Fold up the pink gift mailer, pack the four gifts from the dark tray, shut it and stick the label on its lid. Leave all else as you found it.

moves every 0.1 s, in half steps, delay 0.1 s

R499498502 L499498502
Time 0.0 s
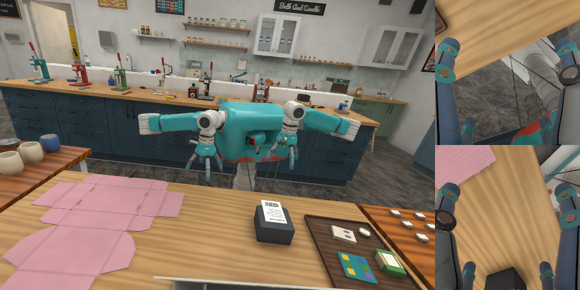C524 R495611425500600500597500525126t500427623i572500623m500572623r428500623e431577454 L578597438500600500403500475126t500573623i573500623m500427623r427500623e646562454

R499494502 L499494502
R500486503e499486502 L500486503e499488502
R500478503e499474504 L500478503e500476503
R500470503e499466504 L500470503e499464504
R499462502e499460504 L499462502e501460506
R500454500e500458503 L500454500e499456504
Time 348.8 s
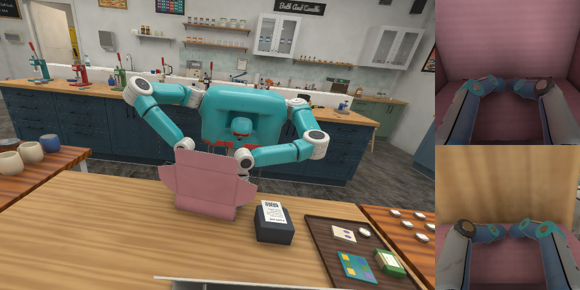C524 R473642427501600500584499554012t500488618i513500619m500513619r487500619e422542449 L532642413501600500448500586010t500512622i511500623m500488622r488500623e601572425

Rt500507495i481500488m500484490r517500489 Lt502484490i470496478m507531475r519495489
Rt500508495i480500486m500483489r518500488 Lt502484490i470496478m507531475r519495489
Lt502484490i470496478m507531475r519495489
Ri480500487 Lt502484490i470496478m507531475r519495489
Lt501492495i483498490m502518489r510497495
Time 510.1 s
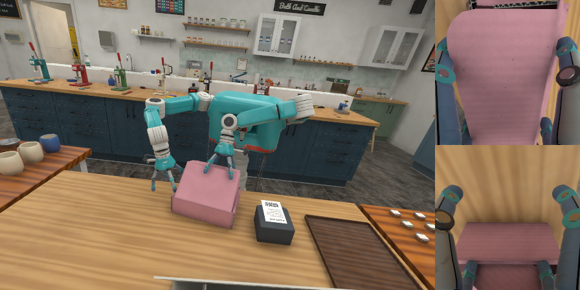C524 R459629423522597494585484550125t500431624i570500623m500569624r431500623e425570495 L512614424489591459551470420126t500574623i575500623m500427623r427500623e586541444

L496506491496500502500i496500502m500503501
Rr505500501 L497506488496500502500i495500502
L497506488t500497501i494500502r503500501
L497506488498500501500
Rm500496501r504500501 L497506488i495500501
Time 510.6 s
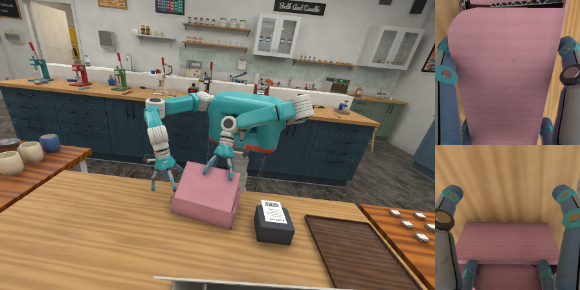C524 R459629423522597494585484550125t500431624i570500623m500569624r432500623e425570495 L511615422488589455551467421126t500574622i573500623m500428623r426500622e585542444

Rr503500502 L497508488502498499500t500496501r504500501
L497508488i496500501r504500502
L498506490t500495502m500502501
Rr503500501 L499504492r505500502
Rm500497500 Li498500501
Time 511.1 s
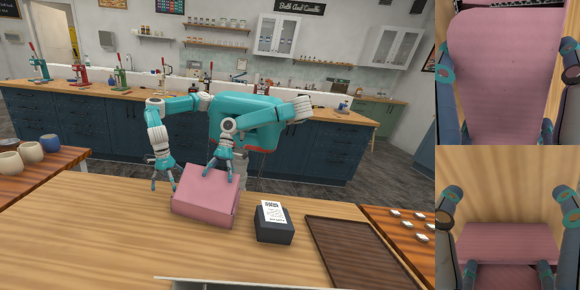C524 R459629423522597494585484550124t500431624i570500623m500568624r432500624e425570495 L511616421488588455551467421126t500574622i571500623m500426623r426500622e585543444

Rm500498500r502500500 Lr506500503
Lt500494503
Li498500501m500504502
Rr502500501 L501500497496500502500t500493503r507500502
Rm500499501 L502496499489500505500r507500502
Rr501500501 L501490502485500505500m500505502
L501488502485500505500i498500501
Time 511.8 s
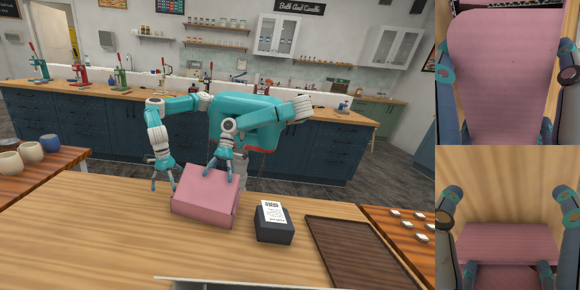C524 R459630423522597494585484550124t500431624i570500623m500568623r432500623e425570495 L511615421485585449552463423126t500572624i572500623m500426623r429500624e585541445

L500492500488500503500
Rm500499500 L499496494t500499500r499500500
Rr501500500 L499500492498498501500t500500499i499500500r497500499
L499502492498498501500t500501499r497500499
Rm500500501 L499502492498500501500t500502499i501500500m500501501r497500499
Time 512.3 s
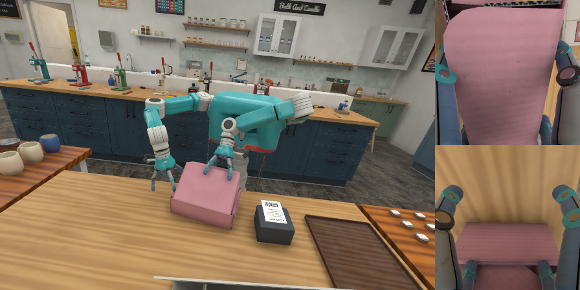C524 R459630423522597494585484550125t500431624i570500623m500569623r431500623e425570495 L511614420484581443553458426126t500569624i571500624m500429624r430500624e585541445

Rr501500500 L498502490t500502499i501500500
L497502488t500502499i501500500
Rm500499500 L496502491
Lt500501500i501500500m500501500
L498500496
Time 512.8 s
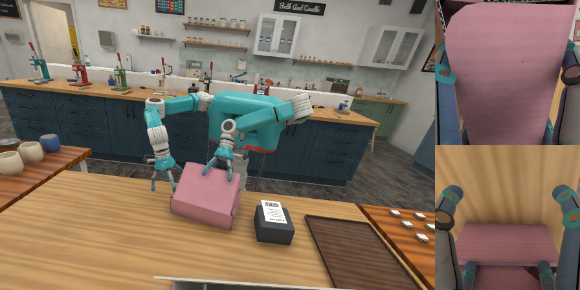C524 R459630423522597494585484550126t500431624i570500623m500570623r430500623e425570495 L510615418483580443552458426126t500573623i572500623m500428624r427500623e585542445

Rm500498500r502500501
hold
L500498500i499500500
L502488505505498498500
L504478514512500497500t500499501i499500500
L506472519512500497500e509480505
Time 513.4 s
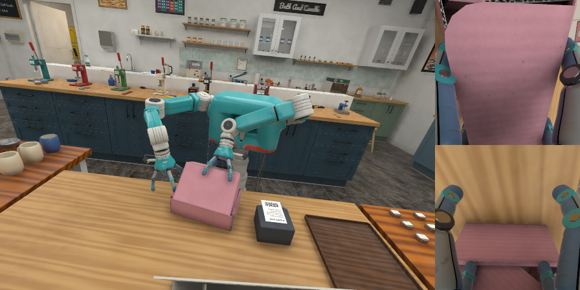C524 R459630423522597493585484550126t500431624i570500623m500570623r430500623e425570495 L510613419484583446552460424126t500573623i572500623m500428623r427500623e585541445

Rr502500502 L507472521512500497500e507478506
Rm500498501 L505474522515500495500m500499500
Rr503500502 L504474518515500495500
Rr503500501 L504476518515500495500
Rm500499500 L502474519517500495500
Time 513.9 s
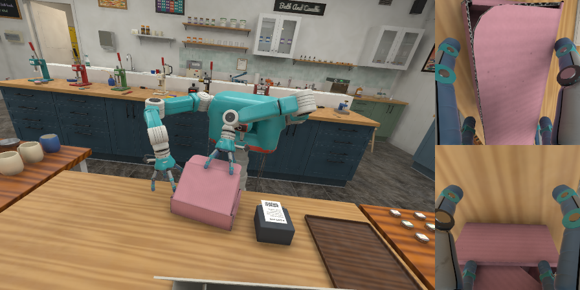C524 R459630423522597493585484551125t500431624i570500623m500569623r430500624e425570495 L512607425487590457550469420126t500572624i572500623m500427623r427500623e587537445

L502474519517500495500
L504476518515500495500i499500500m500501500r501500500
L504480520514502496500t500495501i493500502m500507502r507500502
L502482523514502496500t500498500i498500500m500502500r502500500
R501500502m500500501 L501484526512500497500t500495501i493500502m500507502r507500502
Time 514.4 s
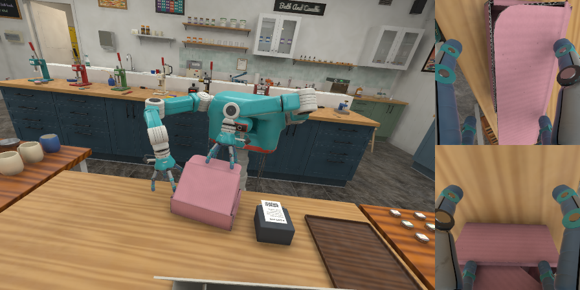C524 R459630423522597493585484551125t500431624i570500623m500569623r430500623e425570495 L513602431491595471549479415125t500569624i568500624m500431625r431500624e588536446

R501494502 L501486526511500495500t500500499i501500499m500499499r499500499
R503490501r504500500 L501486526511500495500t500497501i494500502m500506502r506500502
R503488501 L501486526512500497500t500500499i501500499m500499499r499500499
R503490501 L502488523510500498500t500497499i498500499m500501499r502500499
R502494499501502502500m500500499r498500499 L500492520508500499500t500494499i496500498m500504498r504500498
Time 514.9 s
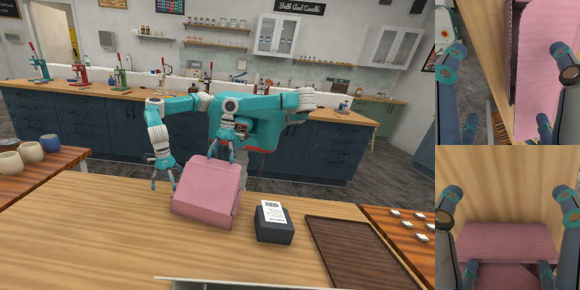C524 R459628423521598494585484550125t500431624i570500623m500569624r434500624e425569494 L513599437494598481548486413119t500567624i565500624m500434625r434500624e588535446

R502498499500504500500r497500499 L498496521507500497500t500491500i492500499m500508499r508500499
R502498499500504500500r497500500 L498496521507500497500t500495501i494500501m500506501r506500501
R501500502r498500500 L498494521507498497500t500501500i499500500m500500499r501500500
L499494518508498499500t500494499i493500499m500507499r507500499
R502502504 L499494518508500499500t500492499i491500499m500509499r509500499
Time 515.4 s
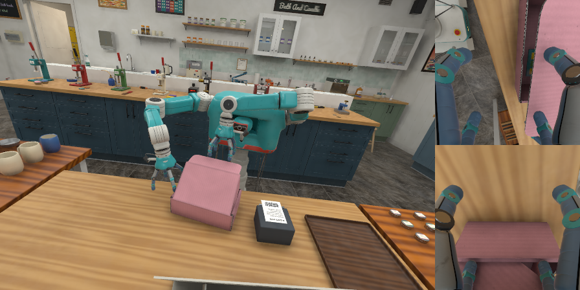C524 R459629422521598494586485548125t500431624i570500623m500569623r431500623e426569494 L512598442497599488548491413105t500560624i558500624m500441624r442500624e586535447

R501504502 L499496518507500497500t500490499i490500499m500511499r510500499
R501504502 L498504516507500497500t500492500i489500500m500512500r511500500
R501504502 L498512514t500494500m500512500r508500500
R501504502 L498514514504500500500t500495500m500505500
R501506502 L498514514504500500500t500494500i495500500m500505500r505500500
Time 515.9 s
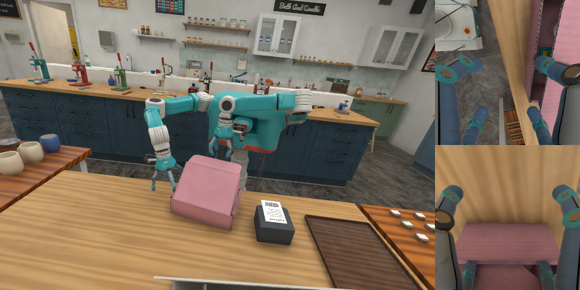C524 R459630422521598494586485548126t500431624i570500623m500570623r430500623e425570494 L512601446498600494548495412076t500547623i544500623m500457623r456500623e584537446

Rm500500501 L497512512504500498500t500493500i495500500m500505500r505500500
Rm500499501 L497512512504500498500t500496500i495500500r505500500
L500506509504500498500t500495500i495500500m500504500r505500500
Lt500498500i497500500r503500500
Rr502500501 Lt500490498i487500497m500513497r513500497
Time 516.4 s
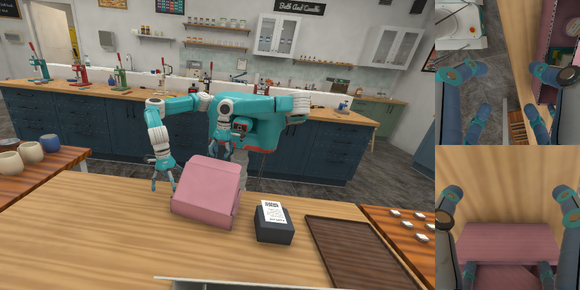C524 R459630422522597494586484549126t500431624i570500623m500570623r430500623e425570494 L511604449499600497548497412063t500539623i538500623m500462623r462500623e583539446

Lt500497500i499500500m500501500r502500500
Rm500498501 Lt500493499i491500498m500509498r509500498
Lt500502501i505500501m500495501r496500501
L498498496r496500501
L498500490
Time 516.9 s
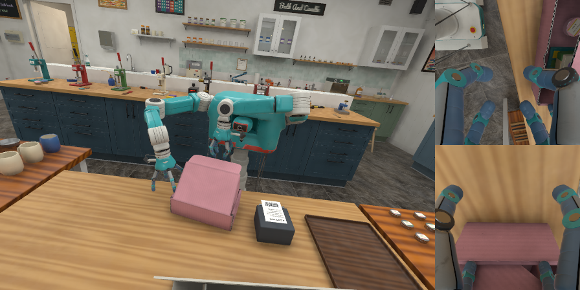C524 R459630422522597494586484548126t500430624i570500623m500570623r430500623e425570494 L511604449499600497548497412055t500535623i534500623m500466623r466500623e583539446

L496502486
Rr503500501 L495502485
Rm500497501 L495502485
L496500486498498501500
L497500488
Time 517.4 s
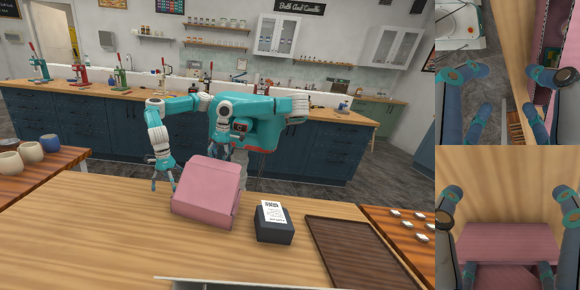C524 R459630422522597494586484549126t500430624i570500623m500570623r430500623e425570494 L510605444499600496549497413059t500536623i536500623m500464623r464500623e582541446

L496500491
L497500493
L498500495
Rr504500502 L498502496r498500500
L499508498
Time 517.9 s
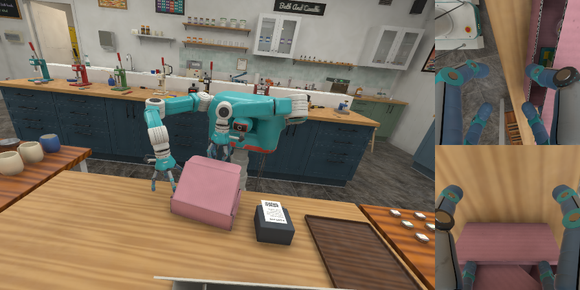C524 R459630422522597494586484548126t500430624i570500623m500570623r430500623e425570494 L509606443499600496549497413059t500536623i536500623m500464623r466500623e582542446

Rm500496501 L499512498r497500500
L499512498
L500512500r496500500
Rr504500501 L500514500
L499516498500500500500r496500501
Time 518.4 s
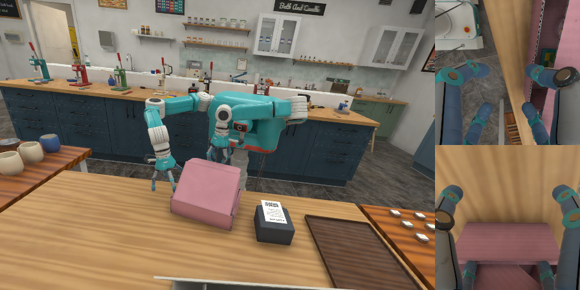C524 R459630422522597493586484548126t500430624i570500623m500570623r430500623e425570495 L509610443499600496549497413059t500536623i536500623m500464623r465500623e581544446

L501514497498500501500r496500501
Rr505500501 L501514497
L500512496
L499512494
L498512495
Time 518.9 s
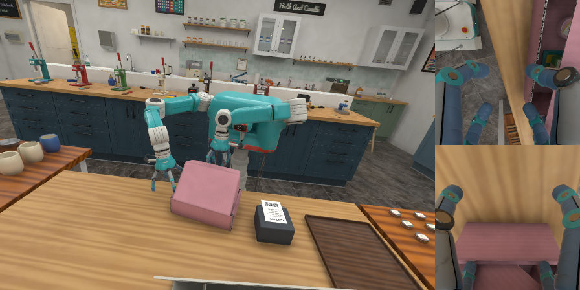C524 R459630422522597493586484548126t500430624i570500623m500570623r430500623e425570494 L509614442498600495548496413059t500536623i536500623m500464623r463500624e581546445

L498514495r498500500
Rr505500502 L499514494498500501500
Rm500496502 L499512492
L499512492498498501500
L499510494r499500500
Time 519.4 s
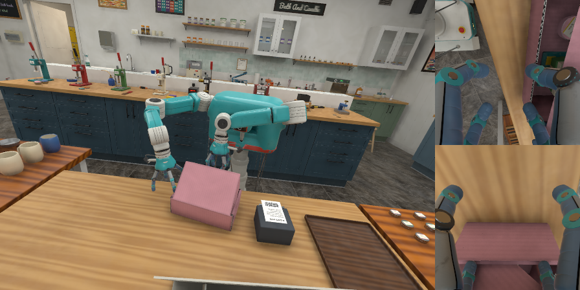C524 R459630422522597494586484548126t500430624i570500623m500570623r430500623e425570494 L509618441497600493548495413059t500536623i536500623m500464623r463500623e581548445

hold
hold
hold
L498500496497500499500
L498504496496500500500r499500499
Rm500496501r505500502 L497506497494498501500
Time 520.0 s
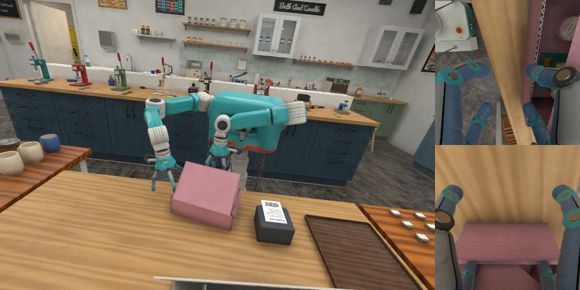C524 R459630422522597494586484548126t500430624i570500623m500570623r430500623e425570494 L508619440497600491548494413059t500536623i536500623m500464623r464500623e580548445

L498508496494498501500
Rr506500502 L498508495494500501500r498500500
L499506494494500501500
L498506495495498502500
L497506493493498503500r498500501
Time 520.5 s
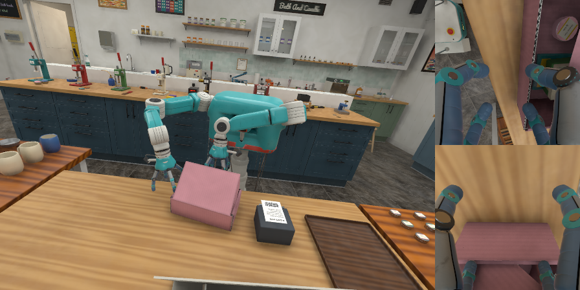C524 R459630422522597493586484548126t500430624i570500623m500570623r430500623e425570494 L508622439496599485549489413059t500536623i536500623m500464623r464500622e580548445

L499506492492498501500
L499506492492500501500
L499506492492500501500
L499506492492500501500
L499504492492498501500
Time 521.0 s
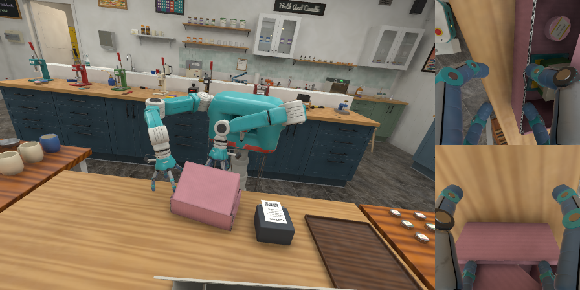C524 R459630422522597493586484548126t500430624i570500623m500570623r430500623e425570494 L507624437494597477549483414059t500536623i536500623m500464623r463500623e579548446

Rm500495501 L499504492495498502500
Rr506500501 L499502492495498502500r499500500
L499502494495498502500
L498502495494500501500
L496504495496500500500r501500500
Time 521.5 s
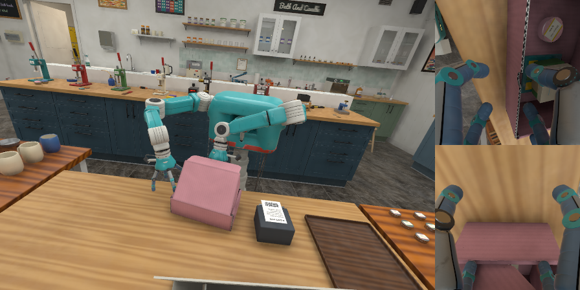C524 R459630422522597493586484549126t500430624i570500623m500569623r431500623e425570494 L507626435492595471550479416059t500536623i536500623m500464623r462500623e578548446

hold
Rr506500502
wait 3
R495490504r506500503
R489476505
R486464504m500499501r503500502
